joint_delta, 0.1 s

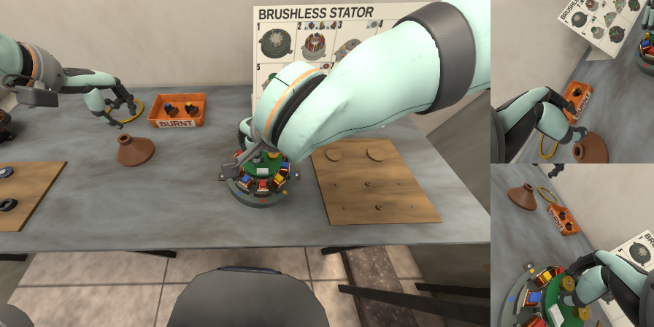R joints 142 49 -102 130 93 -67 114, 424 11 946, -1 0 -100, 92 40 -1, 30, tips 12 18 105, 20 61 106, 6 61 105. L joints 122 106 -87 132 112 -73 61, 466 273 1001, 0 0 -100, -96 26 0, 16, tips 13 -19 104, 13 -59 105, 6 -36 62. Torso joints 138. Base. Head 3 41. Camera 214 6 1231, 54 4 -84, 6 -100 -1

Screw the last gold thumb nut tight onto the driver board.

R401579559486496639112501t500500500m500500500 L500501500500500500499501t500500500i500500500m500499500 B500500500 E500500
